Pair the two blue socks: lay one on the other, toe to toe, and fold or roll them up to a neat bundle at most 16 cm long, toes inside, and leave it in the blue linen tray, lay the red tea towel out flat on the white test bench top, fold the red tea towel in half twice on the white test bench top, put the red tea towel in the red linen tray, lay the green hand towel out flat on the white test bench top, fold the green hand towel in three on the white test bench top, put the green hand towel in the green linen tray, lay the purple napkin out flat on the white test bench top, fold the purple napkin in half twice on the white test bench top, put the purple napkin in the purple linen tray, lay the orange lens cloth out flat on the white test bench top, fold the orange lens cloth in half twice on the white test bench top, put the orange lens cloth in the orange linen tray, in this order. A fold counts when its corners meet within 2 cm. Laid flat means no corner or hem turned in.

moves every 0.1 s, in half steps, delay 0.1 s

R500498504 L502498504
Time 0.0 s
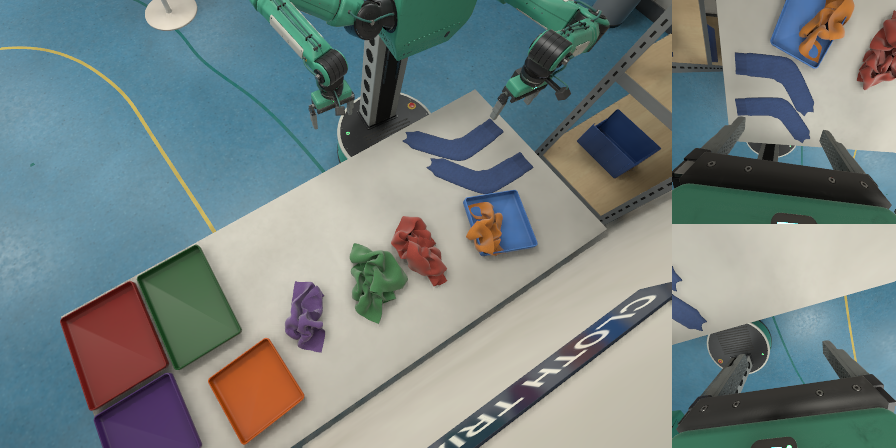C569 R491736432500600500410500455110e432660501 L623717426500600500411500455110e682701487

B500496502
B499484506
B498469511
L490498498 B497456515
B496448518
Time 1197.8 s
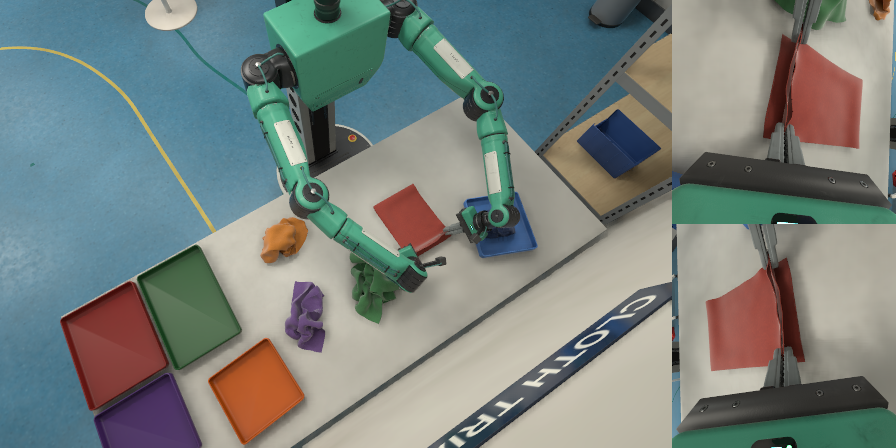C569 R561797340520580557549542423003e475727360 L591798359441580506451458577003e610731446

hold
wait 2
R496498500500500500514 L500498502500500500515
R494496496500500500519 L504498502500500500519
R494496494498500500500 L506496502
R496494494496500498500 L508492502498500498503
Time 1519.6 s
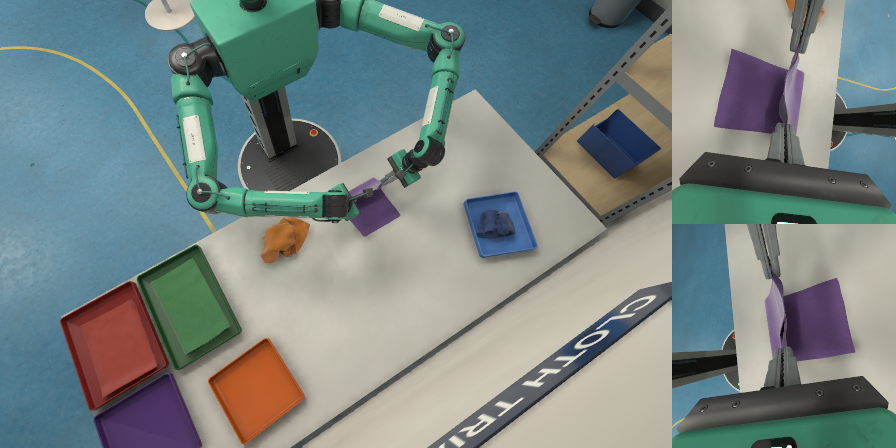C569 R509776379525584548551531420002e401732364 L536777396446584498450469581002e581715489

R520518468514502510500 L520520468516500508500
R520522468514502508500 L518522470514498508500
R518526470512500508500 L518524472510498506500e468518446
R516530474508500506500 L516528474506500504500
R516532476504500504500 L516532476504500502500
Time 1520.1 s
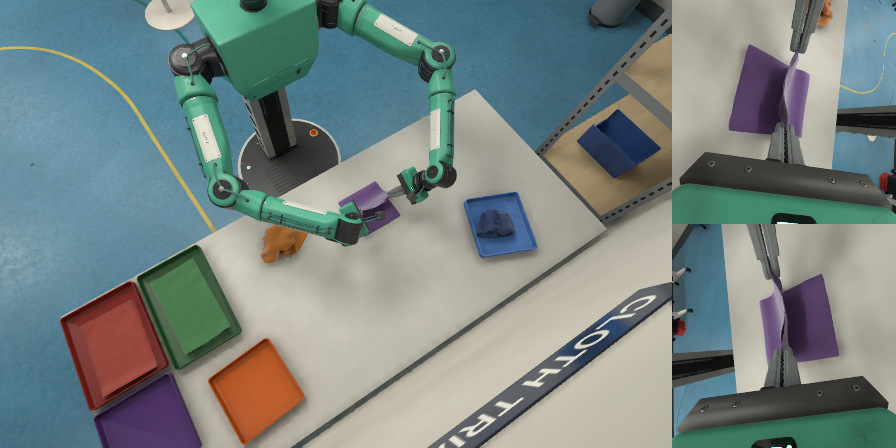C569 R515783369518579559548545425002e417735370 L542784386439579509453455576002e572721473

R514536476502500502500 L514536476504500502500
R514536478502500502500 L514538476504500502500
R512538480502500502500 L512540480504500502500
R510538482502500502500 L510538484
R506534488 L506532490
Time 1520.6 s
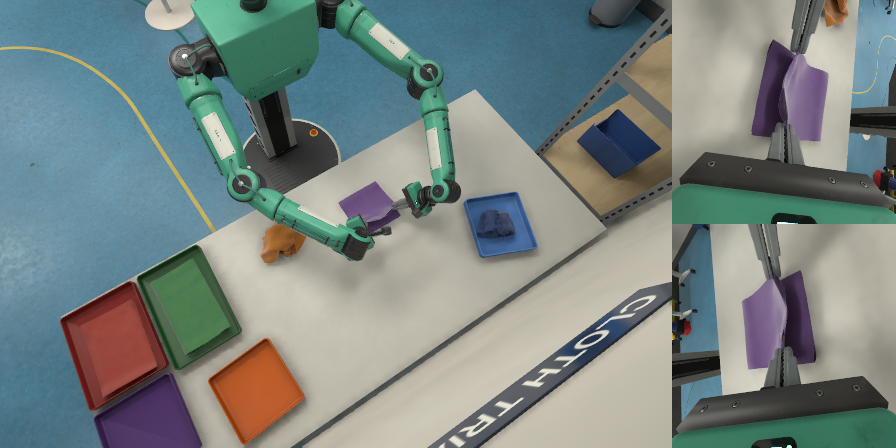C569 R519794363516577562547549426002e430738376 L546795380437577511454451574002e563729463

R502524496 L502524496
R498510500 L500512500
hold
hold
hold
hold
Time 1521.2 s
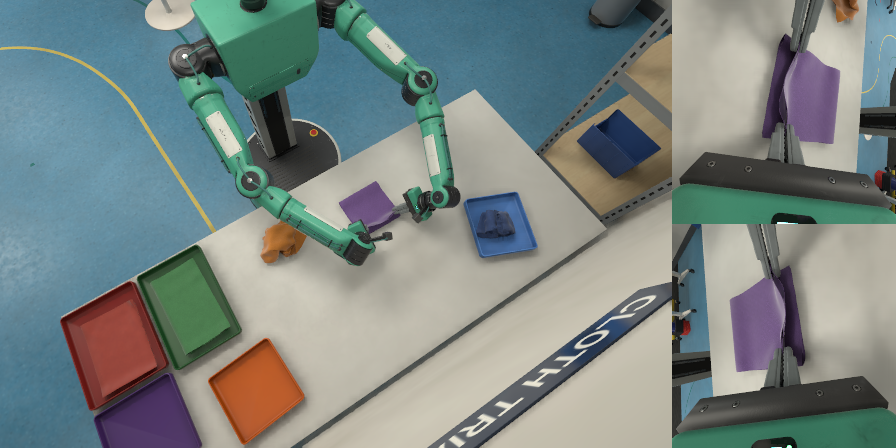C569 R520797362516577561547549426002e433738378 L547798379437577511454452574002e561731461

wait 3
R496498502500500498514 L500498502500500498514
R496498500498500498520 L502498502498500498520
R494496496496500498500 L504496500496500498500
R494492494492500496504e490490490 L506492500494500496504
R492486488490500494500 L512488500490500494500e510486506
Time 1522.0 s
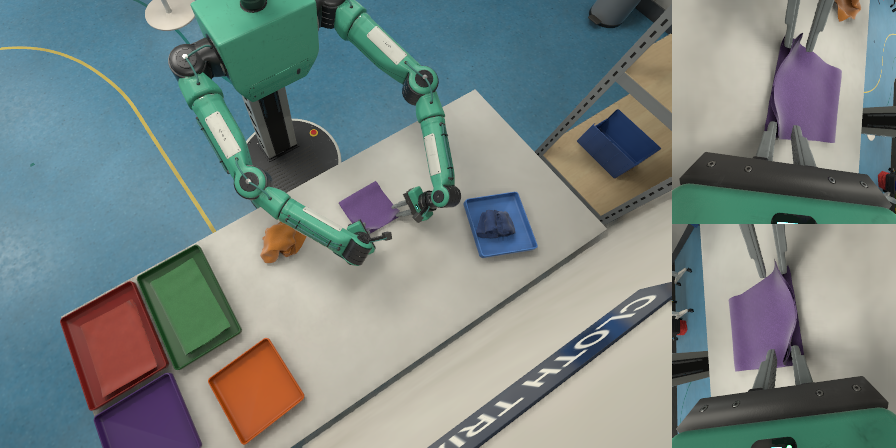C569 R520797361518578560547546425026e432738378 L548798379438578510453454575026e562730462

R492482484488502492500 L516482500488500492500
R492476482488502492500 L520474498488500492500
R492468482488500492504 L518468498486500492504
R496458488486500490500 L512458498484500490500
R498452498484500490500 L500448502486500490500
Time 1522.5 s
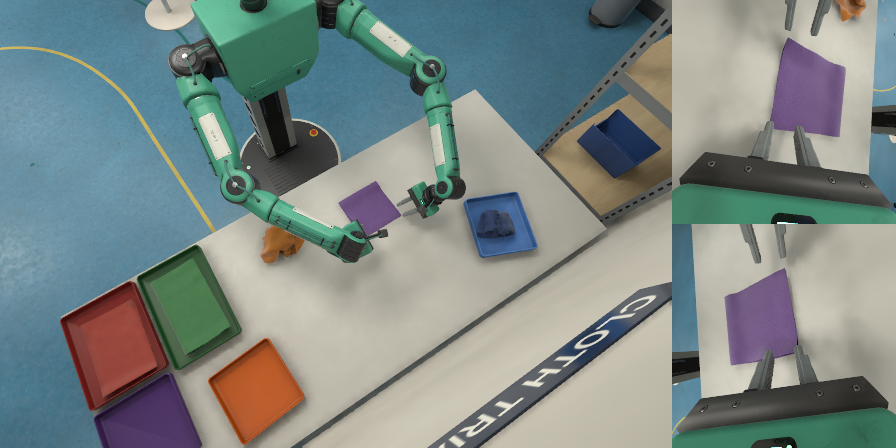C569 R519791356524583550550534420030e423735372 L553792378444583500450466580030e567725467

R498462506488498494500 L494458512490500494500
R498478508492498500507 L494472524492500496503
R498490512492498502500 L494478538494500496500
R498488514490498502505 L494474548492500496500e532478552
R496484516490498504500 L492470554490500496500
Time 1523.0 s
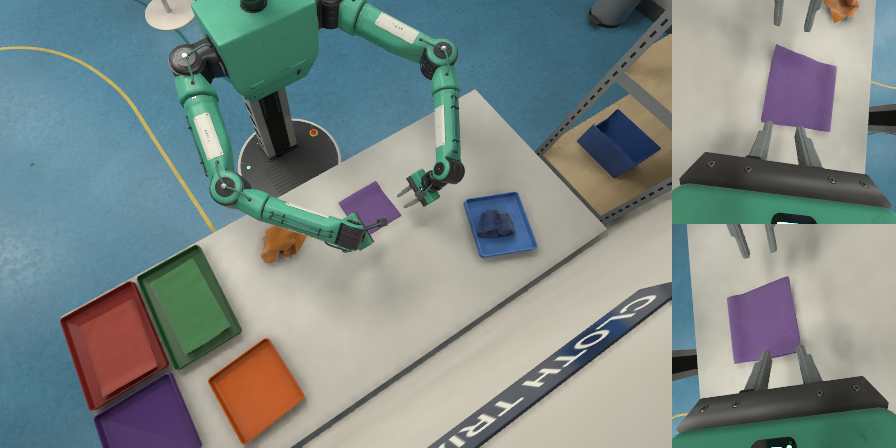C569 R519784358525587542552524418042e417731369 L552784383449586493448476582033e575719478

R498482516490498504505 L490470554492500494504
R498486514488498504500 L486480556494500496500
R498488512488498504505 L484486556494500496500
R496488514490498504500 L482492558496500498500e518492552
R498486516490498504504 L480494558496500498500e516490550
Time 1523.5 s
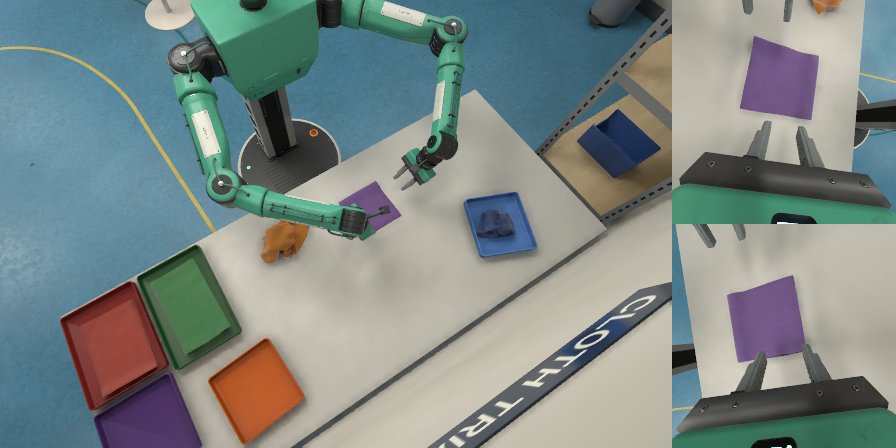C569 R519781362521592533552518417052e416727368 L549778398453587486447485584037e584714496

R500490516488500504500e506486498 L480498558496500498500
R502496520490500504503e510484500 L480498558496502498503
R504496520490498504500e514486504 L480498558496502498500
R504504522490498506503 L478500558496500496500
R504506522490498506500 L478500558496500498500
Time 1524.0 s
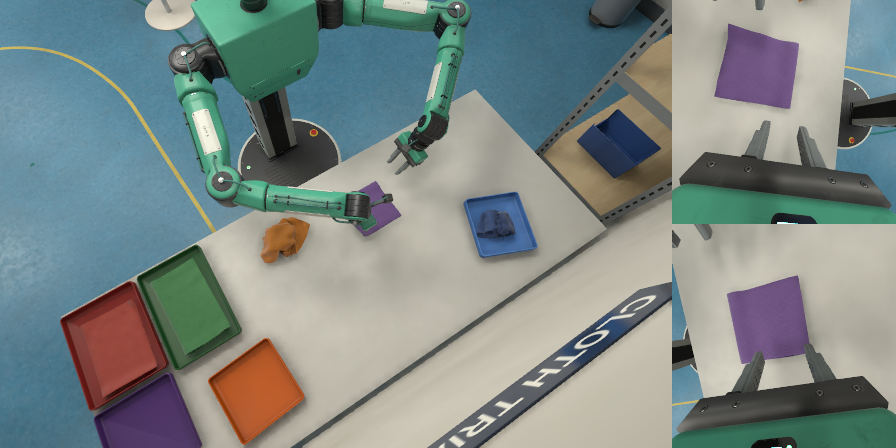C569 R520780367516596523553511416062e418723367 L543778415456588483447490584040e588712514

R506508522490500506503 L480500558496500498500
R506508522490500506500 L480502558496500498500
R506506522490498506503 L478502558496500498503
R506506522490498506500 L474504556496500498500
R506508524490500506503 L474506556496502496503
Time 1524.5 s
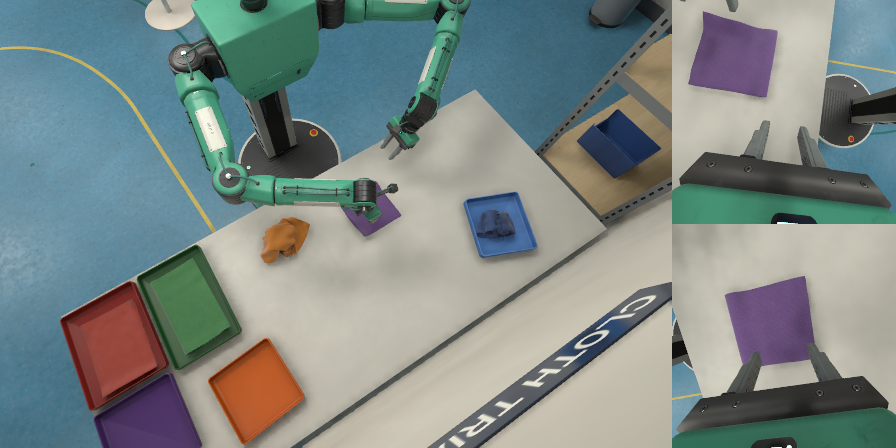C569 R522782373510598514553507415068e423722369 L538779430458588479447495584043e589713529

R506508522490500506500 L474508554e500496542
R506508522488500506503e526494512 L474508554498500498500
R506506524490500506500e528490512 L472508554496500498500e494502546
R508504524490498506500 L472508556496500498500e494508548
R504508520492498504500 L478508546498500498500
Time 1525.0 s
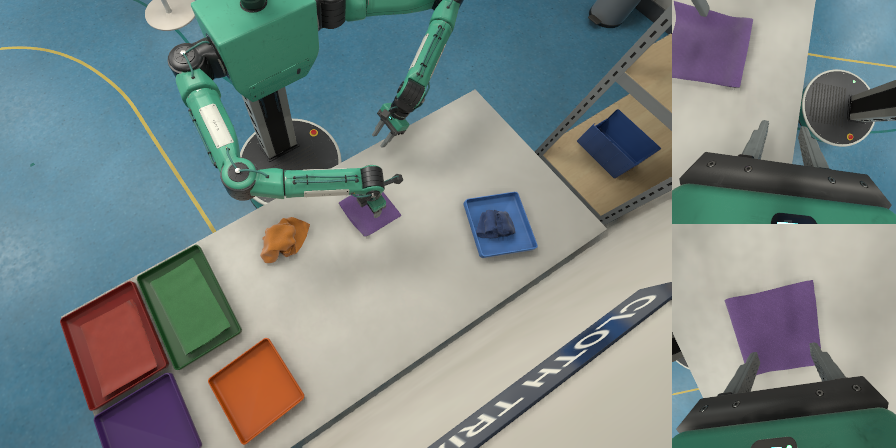C569 R524785379504600505553502415074e429720372 L531782445460588476447499585045e588712542

R504504512494500502500 L486502532498500498500
L490500516
R498500502498500500505
R496498500500500500500 L498498500
hold
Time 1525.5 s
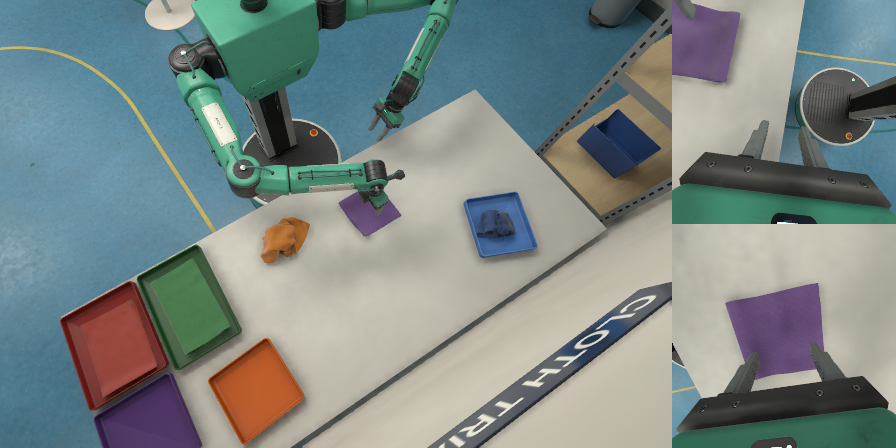C569 R525786380503600502553500415079e431720373 L530783449460588475447500585045e587713546

R498498502500500500497
hold
hold
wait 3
R498498498
hold
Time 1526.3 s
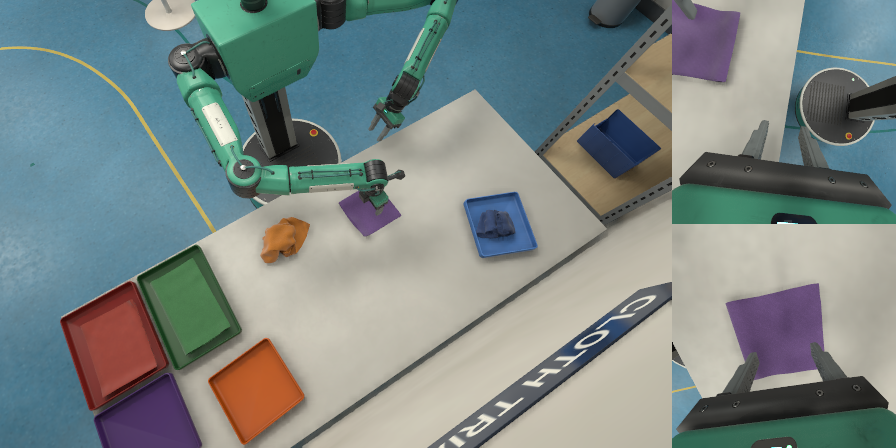C569 R525786380503600502553500415076e431720373 L530783449460588475447500585045e587713546

hold
hold
hold
hold
hold
R496498500
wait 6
R498504502
R498514502
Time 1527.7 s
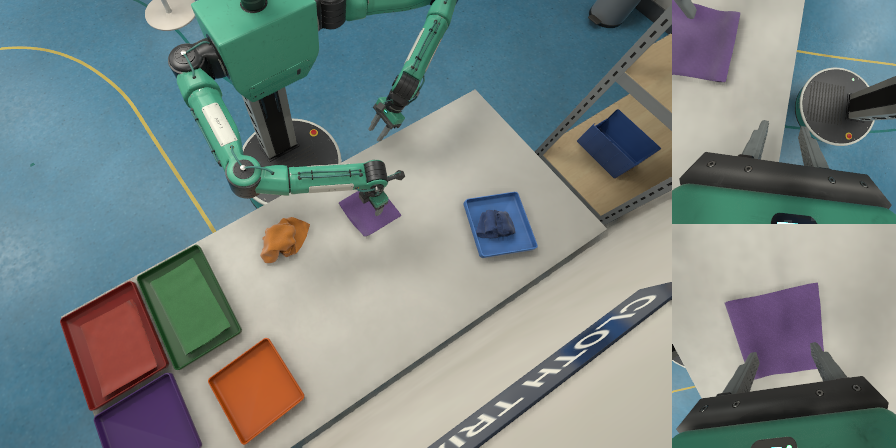C569 R525786380503600502553500415076e431720373 L530783449460588475447500585045e587713546

R498524502500500502500
R498530500498500502500
R498532502498500502500
R498534502
R498534502498500502500
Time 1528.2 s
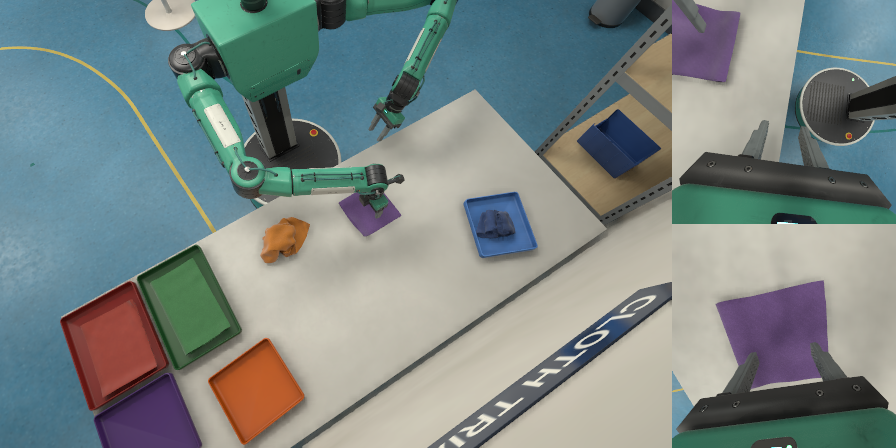C569 R525794380501600501553500415076e432723374 L530783449460588475447500585045e587713546

R500532502
R500524504
R498518502
R498508500
hold
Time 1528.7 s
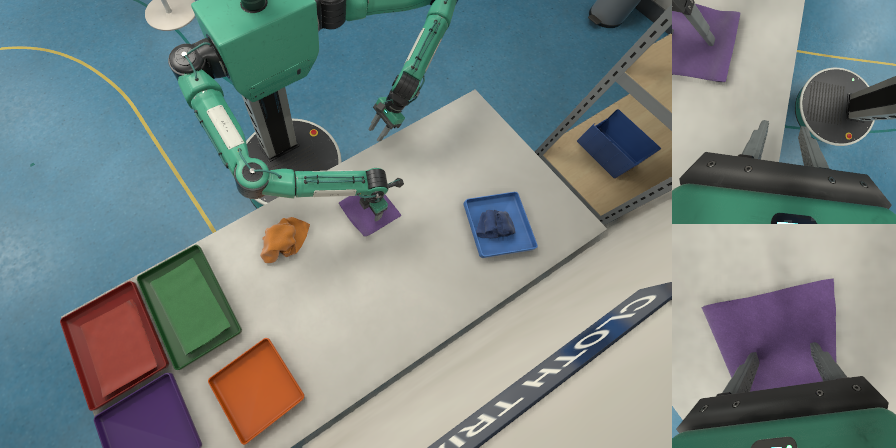C569 R526801381500600500553500415076e434728375 L530783449460588475447500585045e587713546

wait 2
R498500502
R498502500
R498502500
R498502500
R496504502
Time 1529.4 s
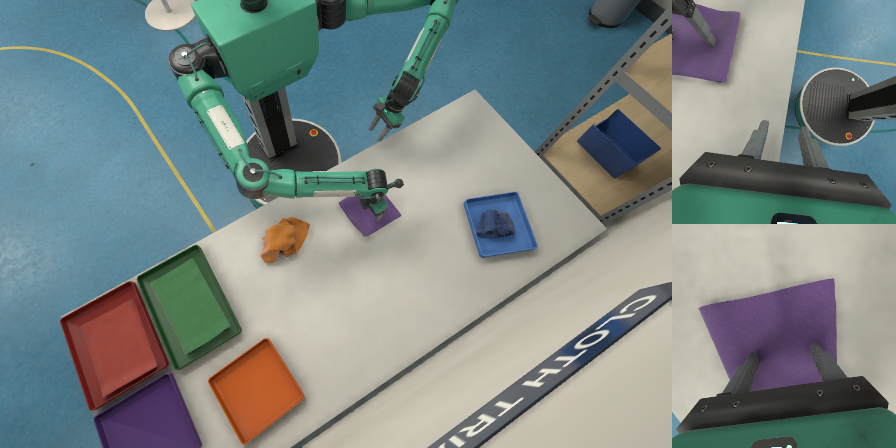C569 R526802380500600500553500415076e434729376 L530783449460588475447500585045e587713546

R496504502
R498504502
R496504502500500502500
R494504508
R490504514
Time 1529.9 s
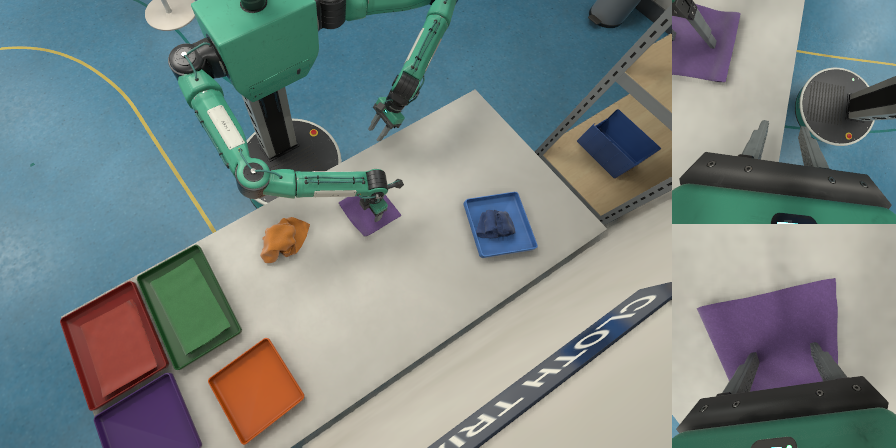C569 R526803381500600500553500415076e434729376 L530783449460588475447500585045e587713546

R484504522
R480504526
R478504530
R478504532
R478504532
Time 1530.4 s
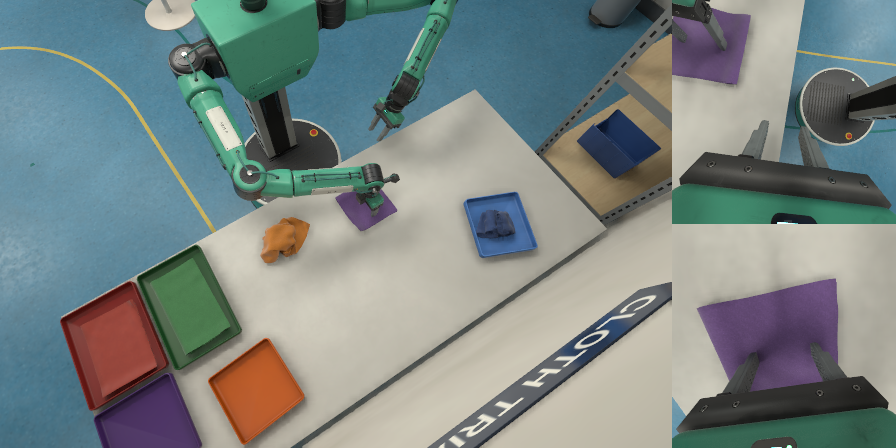C569 R522803387500600500553500415076e431729374 L530783449460588475447500585045e587713546

R478504530
R478504530
R478504532
R478504532
R480504530
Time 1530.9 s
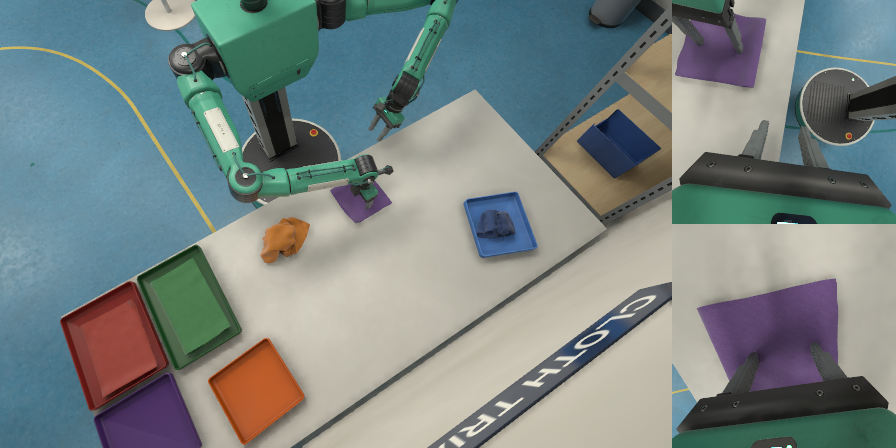C569 R517803394500600500553500415076e428730373 L530783449460588475447500585045e587713546

R478504530
R478504530
R478504530
R478504532
R478504532
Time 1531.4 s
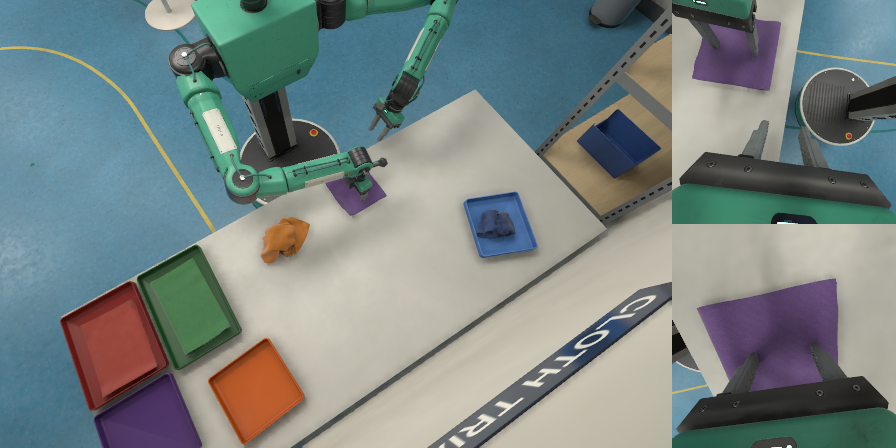C569 R512803402500600500553500415076e426731372 L530783449460588475447500585045e587713546

R478504530
R478504530
R478504530
R478504530
R478504530
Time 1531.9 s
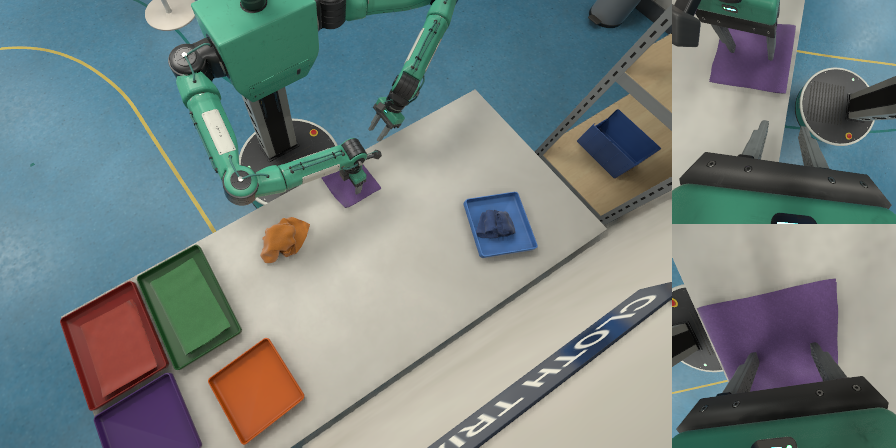C569 R508803410500600500553500415076e424732371 L530783449460588475447500585045e587713546

R478504532
R480504530
R482504526
R486504520
hold
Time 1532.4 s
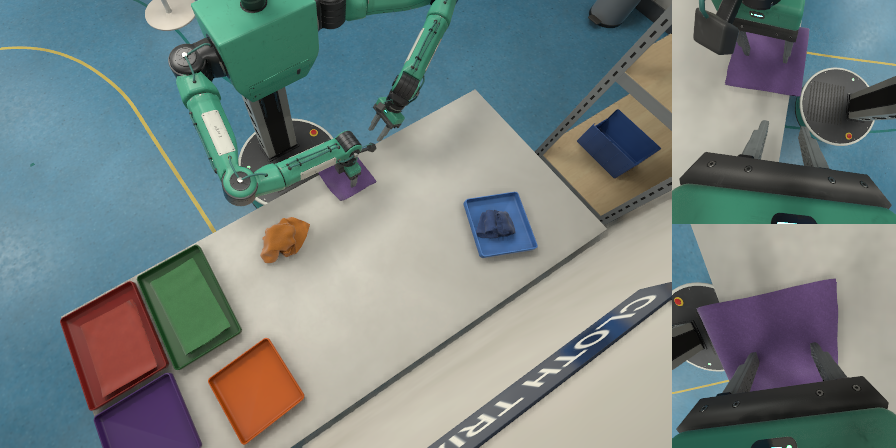C569 R504803416500600500553500415076e424732371 L530783449460588475447500585045e587713546

hold
R496504504
hold
R496502504500500500497 L496500502
R494490502500500500496 L488502504
R492476500 L480506506498500500500
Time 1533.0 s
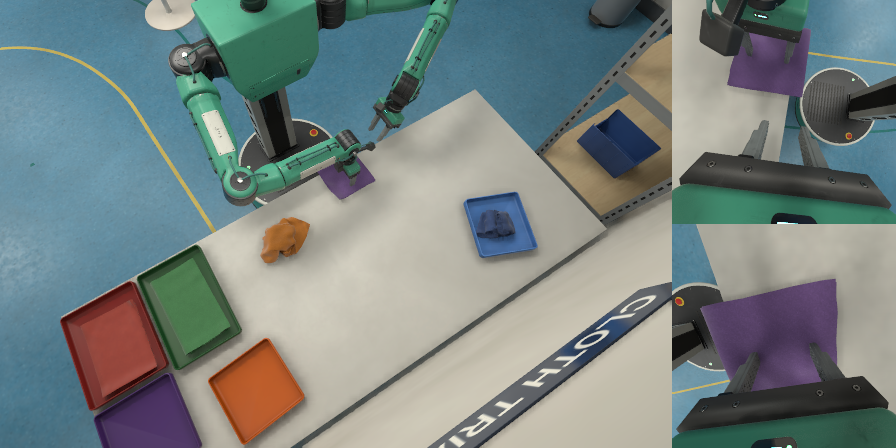C569 R503802417500600499553500415072e424733371 L530783449460588475447500585045e587713546

R490458500 L466510508498500498500
R482448500502500498497 L456514512496500496500
R468456500506500490500 L454518512
R452470500508500484495e430492474 L456520512496500498500
R444480502510498480500e416498474 L458524510496500498500
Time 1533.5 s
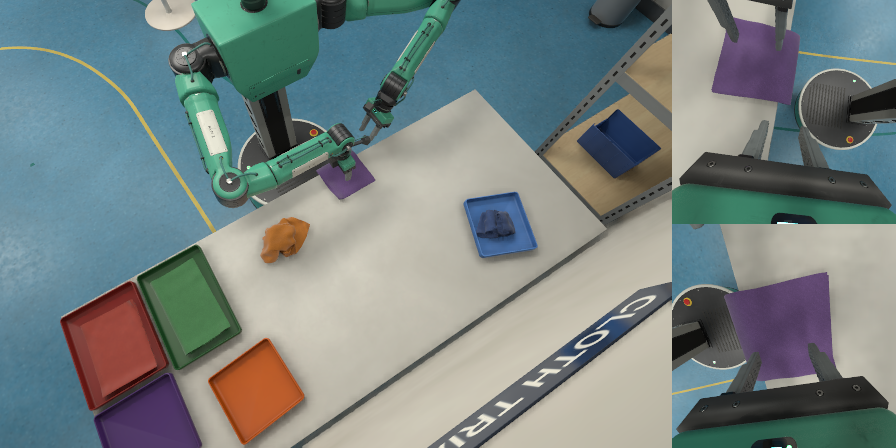C569 R498792417505600502553499415064e418729368 L520787452462588473447503585045e587715544

R444480504510498478495 L462530510496500498500
R442482504510500480500 L468534510496500496500
R444482504510500480495 L474536510494500496500
R444490508510500480500 L480540510488500494500
R444496512510500480496 L486542510484500490500
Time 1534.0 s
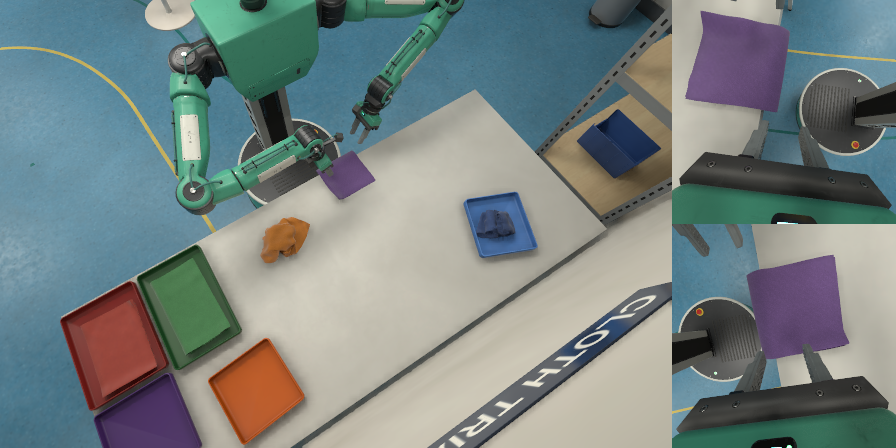C569 R482788418525596512553496415054e389730362 L512797454465588467447511584045e587720541

R444504518510498482500 L490542508484500488500
R446514522508498482496 L490540508484500488506
R450522524506498482500 L492530506482500488500
R454526526506500482500 L494520504480500488500
R466534522498500484500 L496512502478500486500
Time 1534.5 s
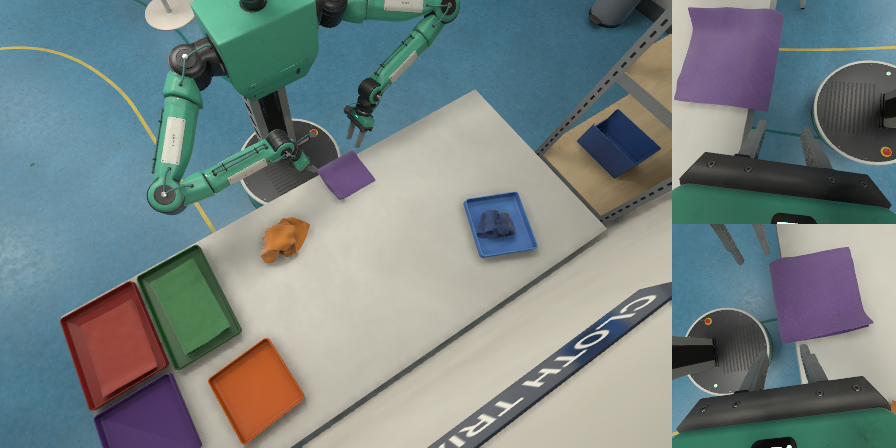C569 R469792423541589519553493416046e367737365 L510807456474584453449530581051e586728543

R478546518490500488500 L498510502478500486500
R488552518486500490500 L498508502478500486500
R494552516482500488504 L498508502478500486500
R496546512478500486500 L498506502478500486504
R496534508476500486500 L498506502478500486503
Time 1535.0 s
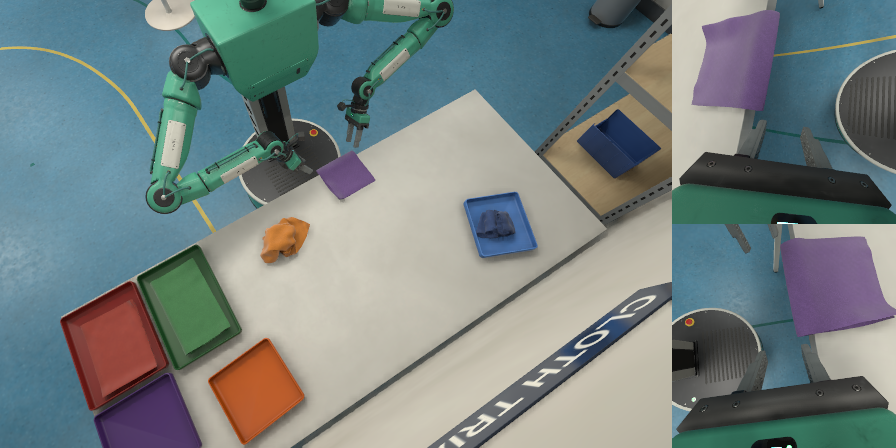C569 R466804427550586508552478417050e362747370 L509809456484577438454549574051e584734548

R498522506474500484500 L496504502478500486500
R498514504474500482500e492534518 L496504500478500486500
R498510504472500482500e492532520 L496502498478500486500e492522508
R498508502472500482503 L496498498478500488503e492518506
R498508504472500482500 L498496498478500486500
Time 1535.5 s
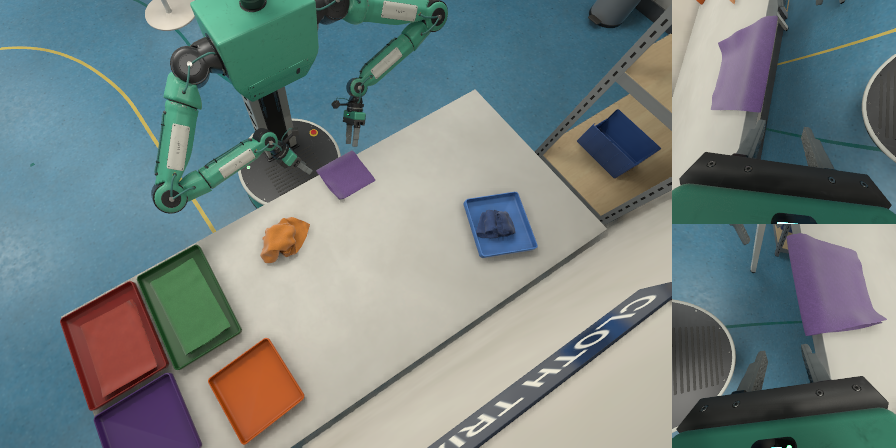C569 R465809428564576487546449427053e359759377 L509810456493563423462570561055e580741552

R498508502472500482500 L498496500478500486503
R500504502472500482500 L500494498478500486500
R502500500472500482504 L498494498478500486500
R502496500472500482500 L498494496478500486500
R502492500472500482500e500524518 L498492496478500486504
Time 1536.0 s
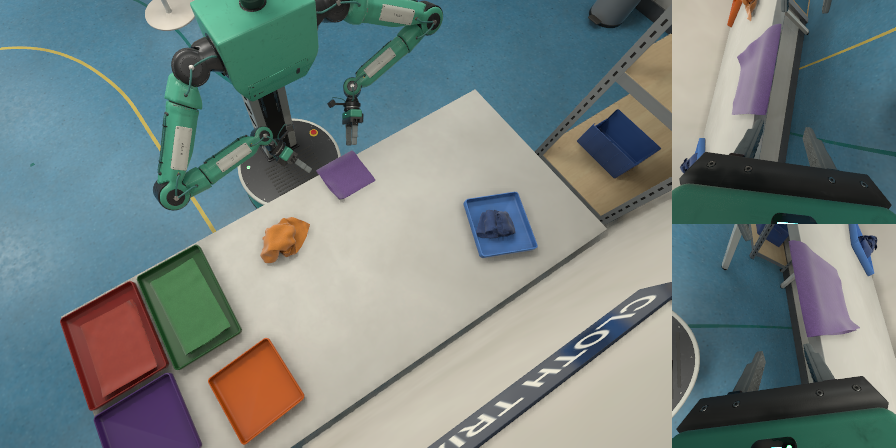C569 R466810428574561471537427442057e356767382 L509809455500549413471584547058e578746554

R504492500472500482500e502522516 L498492496478500488500
R504492498472500482505e500520518 L500494498478500488500
R504490498472500482500e498518518 L498494498478500486500
R504492498472500482500e500518516 L496492494480500486508
R504492498474500482500e504518514 L496490482486500490500
